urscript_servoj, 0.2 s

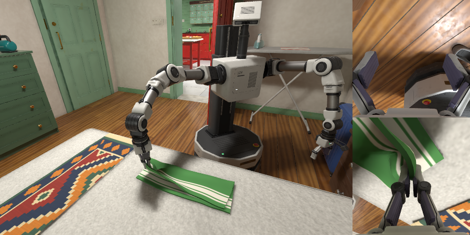R joints 123 60 48 -28 -68 -44, 457 -756 577, -1 9 -100, 3 -100 -9, 3. L joints 107 0 90 0 -17 0, 563 248 407, 0 0 -100, 0 -100 0, 96. Torso joints 325. Camera 1101 -828 1122, -85 29 -45, 33 94 -3
servoj([2.1429, 1.0459, 0.8356, -0.4838, -1.1788, -0.7626]) # right
rq_move(247) # right
servoj([1.8650, 0.0009, 1.5632, -0.0047, -0.2976, 0.0033]) # left
rq_move(0) # left
set_torso([0.325])

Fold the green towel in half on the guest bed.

servoj([2.1514, 1.0491, 0.8453, -0.4958, -1.1713, -0.7519]) # right
rq_move(255) # right
servoj([1.8648, 0.0015, 1.5627, -0.0037, -0.2982, 0.0022]) # left
